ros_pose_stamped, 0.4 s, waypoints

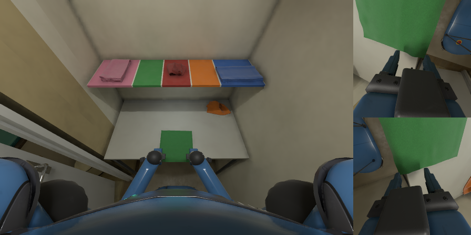R 364 -105 878, 36 -1 -93, 93 0 36, 62. L 365 115 875, 36 0 -93, -93 0 -36, 64. Base. Head 0 54. Camera 101 0 1696, 58 0 -81, 0 -100 0
right_pose: {position: {x: 0.3636, y: -0.1047, z: 0.8781}, orientation: {x: 0.696, y: 0.694, z: 0.127, w: 0.133}}
right_gripper: {position: 0.0620}
left_pose: {position: {x: 0.3650, y: 0.1152, z: 0.8750}, orientation: {x: -0.694, y: 0.696, z: -0.128, w: 0.129}}
left_gripper: {position: 0.0645}
base: {forward: 0.0000, left: 0.0000, turn_left: 0.000}
head: {pan: 0.001, tilt: 0.948}

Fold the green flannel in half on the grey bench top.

right_pose: {position: {x: 0.3375, y: -0.1052, z: 0.8599}, orientation: {x: 0.670, y: 0.670, z: 0.225, w: 0.228}}
right_gripper: {position: 0.0649}
left_pose: {position: {x: 0.3379, y: 0.1160, z: 0.8581}, orientation: {x: -0.670, y: 0.671, z: -0.223, w: 0.227}}
left_gripper: {position: 0.0643}
base: {forward: 0.0001, left: -0.0001, turn_left: 0.000}
